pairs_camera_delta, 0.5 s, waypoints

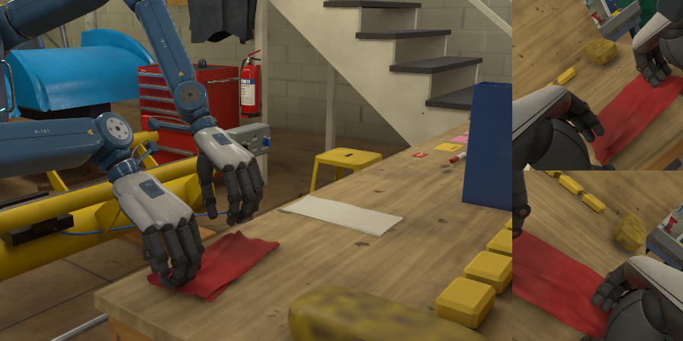R -163 188 1024, 3 95 30, 82 15 -55, 55, tips 21 28 177, 30 104 178, 6 104 178, -18 105 173, -39 107 155. L -74 97 1190, 3 98 17, -69 -10 72, 50, tips 21 -31 177, 30 -102 178, 6 -102 178, -18 -103 173, -39 -106 155. Camera 1345, -1 -96 -28

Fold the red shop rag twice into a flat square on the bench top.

R: position x=-5 y=+0 z=+5 rotation rx=+0.2 ry=-0.1 rz=+0.2 grip=-14 thumb thumb_x=+0 thumb_y=+8 thumb_z=-1 index index_x=+0 index_y=-7 index_z=+0 middle middle_x=+0 middle_y=-6 middle_z=+0 ring ring_x=+0 ring_y=-7 ring_z=+0 little little_x=+0 little_y=-7 little_z=+0 | L: position x=+0 y=+0 z=+0 grip=+1 thumb thumb_x=+0 thumb_y=+0 thumb_z=+0 index index_x=+0 index_y=-1 index_z=+0 middle middle_x=+0 middle_y=+0 middle_z=+0 ring ring_x=+0 ring_y=+1 ring_z=+0 little little_x=+0 little_y=+1 little_z=+0
